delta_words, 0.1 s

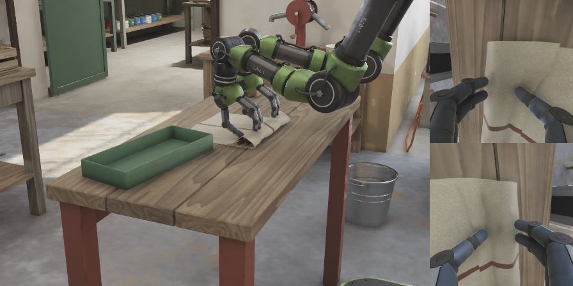R 156 479 1637, 49 84 -24, 76 -54 -36, 40, tips 0 -29 145, 12 28 147, -12 28 147. L 91 480 1502, 49 84 -24, -76 55 36, 39, tips 0 28 145, 12 -28 147, -12 -28 147. Base. Camera 511, 0 33 94, 100 1 0

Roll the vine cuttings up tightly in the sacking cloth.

R right 6 up 3 near 5 tipaway 3 tipleft 6 open 14t500490501i500504500m500504500 L right 7 up 2 near 5 tipaway 3 tipleft 5 open 19t500515501i500496500m500495500 B500500500
